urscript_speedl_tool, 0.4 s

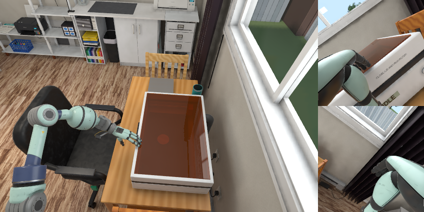R -89 548 -34, 0 100 0, 100 0 -7, 96, tips 15 -12 123, 21 106 124, 4 106 125, -13 107 122. L -144 1009 610, 40 91 -12, -87 42 25, 96, tips 15 12 123, 21 -106 124, 5 -108 125, -12 -107 122. Camera 1173, 2 74 68, 100 -3 0

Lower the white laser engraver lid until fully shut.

speedl(in_tool([0.000, 0.000, 0.000, 0.00, 0.00, 0.00]), a=5) # right
rq_move(0) # right
set_thumb([0.000, 0.000, 0.000]) # right
set_index([0.000, 0.000, 0.000]) # right
set_middle([0.000, 0.000, 0.000]) # right
set_ring([0.000, 0.000, 0.000]) # right
speedl(in_tool([-0.001, 0.003, 0.006, 0.00, 0.00, 0.02]), a=5) # left
rq_move(0) # left
set_thumb([0.000, 0.000, 0.000]) # left
set_index([0.000, 0.000, 0.000]) # left
set_middle([0.000, 0.000, 0.000]) # left
set_ring([0.000, 0.000, 0.000]) # left
